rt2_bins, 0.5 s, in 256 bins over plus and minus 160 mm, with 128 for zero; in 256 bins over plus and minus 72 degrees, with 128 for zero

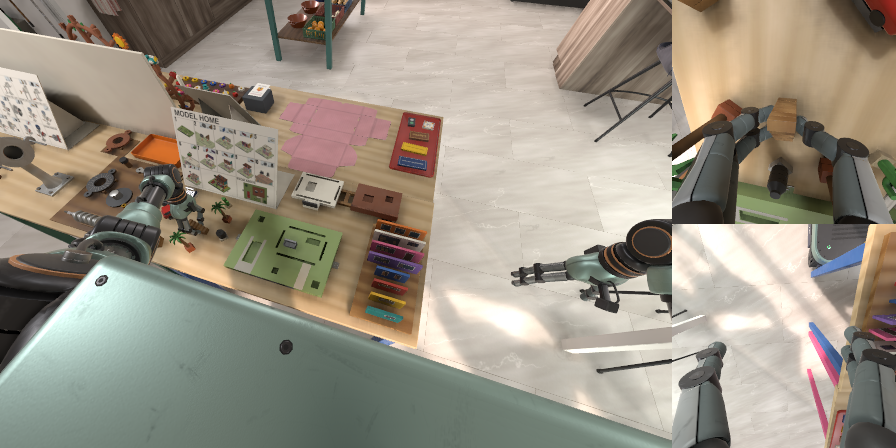R 416 -414 217, 0 0 -100, 0 100 0, 126, tips 0 -75 146, 12 74 147, -12 74 147. L 384 634 13, -14 -1 -99, 99 6 -14, 16, tips 0 18 145, 12 -16 146, -12 -16 146. Base. Camera 118 21 769, 49 15 -86, 30 -96 0

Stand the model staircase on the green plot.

0 128 128 128 128 128 128 0 128 128 128 128 128 128 128 128 128 125 123 168 128 127 121 252 128 128 128 128 128 128 128 128 128 128 128 128
